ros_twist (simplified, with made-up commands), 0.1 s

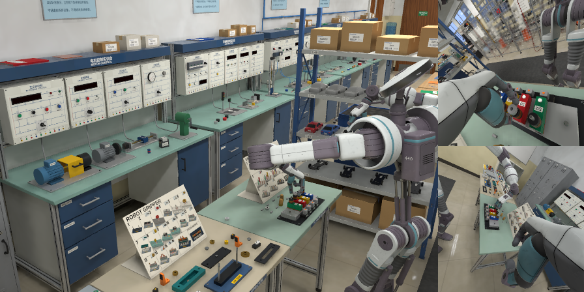R 598 -401 383, 0 0 -100, 17 99 0, 22, tips 24 29 133, 25 88 135, 9 54 92. L 513 161 113, -1 0 -100, 35 94 0, 3, tips 5 -40 153, 41 -73 155, 9 -55 87. Base. Camera -1105 1653 1169, 81 -49 -34, -52 -86 0

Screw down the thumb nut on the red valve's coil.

right_twist: {linear: {x: 0.000, y: 0.000, z: 0.000}, angular: {x: 0.00, y: 0.00, z: 0.00}}
right_gripper: {position: 0.022}
right_thumb: {thumb_x: 0.000, thumb_y: 0.000, thumb_z: 0.000}
right_index: {index_x: 0.000, index_y: 0.000, index_z: 0.000}
right_middle: {middle_x: 0.000, middle_y: 0.000, middle_z: 0.000}
left_twist: {linear: {x: 0.000, y: 0.000, z: 0.000}, angular: {x: 0.00, y: 0.00, z: 0.00}}
left_gripper: {position: 0.015}
left_thumb: {thumb_x: 0.069, thumb_y: 0.019, thumb_z: 0.001}
left_index: {index_x: -0.059, index_y: -0.007, index_z: 0.000}
left_middle: {middle_x: 0.000, middle_y: 0.000, middle_z: 0.000}
cmd_vel: {linear: {x: 0.000, y: 0.000}, angular: {z: 0.00}}
